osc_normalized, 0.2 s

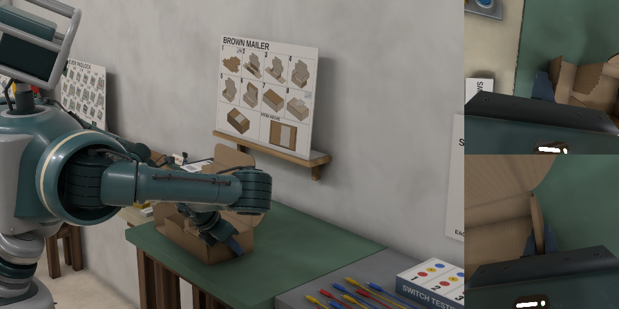R 494 -100 22, 62 -3 -78, -5 -100 0, 12. L 518 201 21, 42 -27 -87, -6 -96 26, 0. Base. Camera -481 -1338 768, 59 75 -30, 78 -62 -2

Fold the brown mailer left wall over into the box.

[0.000, 0.000, 0.000, 0.000, 0.000, 0.000, 0.79, -0.004, -0.040, 0.017, 0.006, 0.004, 0.000, 0.99, 0.000, 0.000, 0.000]
